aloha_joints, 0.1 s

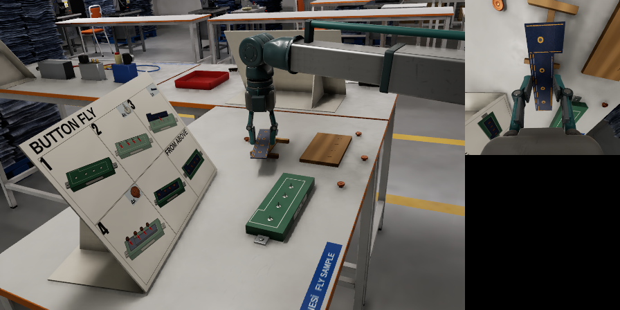R joints -6 93 182 182 0 -93 63, 869 90 63, 0 0 -100, -84 -55 0, 39. Torso joints 605. Base. Camera 262 778 468, 65 -62 -44, -71 -70 -8
[-0.110, 1.626, 0.182, 0.182, -0.002, -1.623, 1.102, 0.41, 0.605, 0.000, 0.000, 0.000]

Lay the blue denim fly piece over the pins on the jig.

[-0.133, 1.628, 0.173, 0.173, -0.001, -1.625, 0.803, 0.31, 0.605, 0.000, 0.000, 0.000]
